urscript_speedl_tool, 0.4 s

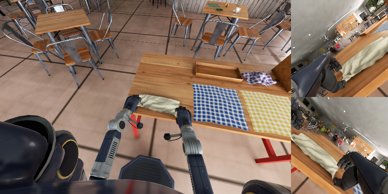R 197 614 301, 3 84 54, 5 -55 84, 36, tips 15 21 124, 21 73 125, 4 73 125, -13 73 121, -28 75 109. L -50 612 380, 19 84 51, -29 55 -78, 36, tips 15 -22 124, 21 -73 125, 4 -73 125, -13 -73 122, -27 -75 109. Base. Head 12 54. Camera 661, 0 81 58, 100 0 0

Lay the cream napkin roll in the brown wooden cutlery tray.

speedl(in_tool([-0.009, 0.062, -0.039, 0.34, -0.05, 0.11]), a=5) # right
rq_move(129) # right
set_thumb([0.000, -0.011, 0.000]) # right
set_index([0.000, 0.011, 0.000]) # right
set_middle([0.000, 0.010, 0.000]) # right
set_ring([0.000, 0.011, 0.000]) # right
set_little([0.000, 0.011, 0.000]) # right
speedl(in_tool([-0.002, -0.054, -0.042, -0.33, -0.08, -0.12]), a=5) # left
rq_move(132) # left
set_thumb([0.000, 0.010, 0.000]) # left
set_index([0.000, -0.010, 0.000]) # left
set_middle([0.000, -0.011, 0.000]) # left
set_ring([0.000, -0.008, 0.000]) # left
set_little([0.000, -0.011, 0.000]) # left
set_base([0.000, 0.000, 0.000])
set_head([0.00, 0.00])
